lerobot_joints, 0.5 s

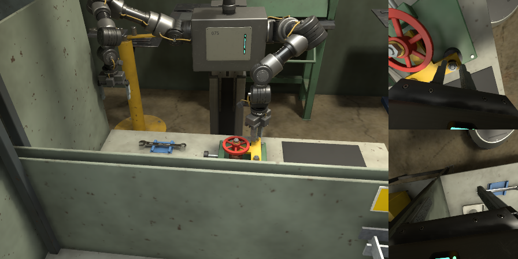R joints -14 120 4 121 -65 19 130, 362 -519 204, 0 0 -100, 0 100 0, 110. L joints 113 9 -129 97 -52 18 -138, 536 121 116, 0 0 -100, -72 69 0, 31. Torso joints 729. Camera 1691 -22 1019, -80 -8 -60, -7 100 -4
{"right_j1.pos": -14.1, "right_j2.pos": 119.7, "right_j3.pos": 3.9, "right_j4.pos": 120.8, "right_j5.pos": -64.6, "right_j6.pos": 18.5, "right_j7.pos": 129.8, "right_grip.pos": 100, "left_j1.pos": 112.9, "left_j2.pos": 9.2, "left_j3.pos": -129.5, "left_j4.pos": 97.2, "left_j5.pos": -52.3, "left_j6.pos": 18.2, "left_j7.pos": -137.5, "left_grip.pos": 28, "t1.pos": 729.0}

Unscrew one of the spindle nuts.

{"right_j1.pos": -14.0, "right_j2.pos": 119.7, "right_j3.pos": 3.8, "right_j4.pos": 120.9, "right_j5.pos": -64.6, "right_j6.pos": 18.5, "right_j7.pos": 129.9, "right_grip.pos": 100, "left_j1.pos": 113.1, "left_j2.pos": 9.2, "left_j3.pos": -129.8, "left_j4.pos": 97.5, "left_j5.pos": -51.8, "left_j6.pos": 18.2, "left_j7.pos": -140.6, "left_grip.pos": 0, "t1.pos": 729.0}
